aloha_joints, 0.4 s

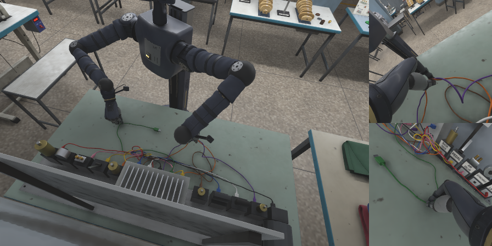R joints 74 27 -95 110 -128 50 -128, 450 58 15, -12 13 -98, 71 71 0, 0, tips 13 44 125, 17 49 125, 6 45 63, -10 43 56, -22 42 51. L joints -25 117 -4 106 -55 90 38, 287 470 89, -7 16 -98, 91 42 0, 0, tips 16 -40 126, 18 -51 126, 7 -44 65, -10 -42 58, -21 -41 52. Torso joints 647. Base. Camera 684 677 862, -46 -34 -82, -65 76 5
[-0.439, 2.037, -0.072, 1.855, -0.964, 1.568, 0.669, 0.00, 0.016, -0.040, 0.126, 0.018, -0.051, 0.126, 0.007, -0.044, 0.065, -0.010, -0.042, 0.058, -0.021, -0.041, 0.052, 1.297, 0.465, -1.656, 1.912, -2.238, 0.876, -2.242, 0.00, 0.013, 0.044, 0.125, 0.017, 0.049, 0.125, 0.006, 0.045, 0.063, -0.010, 0.043, 0.056, -0.022, 0.042, 0.051, 0.647, 0.000, 0.000, 0.000]

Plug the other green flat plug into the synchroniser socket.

[-0.444, 2.039, -0.068, 1.854, -0.962, 1.568, 0.670, 0.00, 0.016, -0.051, 0.122, 0.019, -0.042, 0.122, 0.007, -0.044, 0.065, -0.010, -0.042, 0.058, -0.021, -0.041, 0.053, 1.298, 0.491, -1.662, 1.906, -2.221, 0.860, -2.271, 0.00, 0.017, 0.060, 0.119, 0.020, 0.033, 0.118, 0.006, 0.045, 0.063, -0.010, 0.043, 0.056, -0.021, 0.041, 0.051, 0.647, 0.000, 0.000, 0.000]
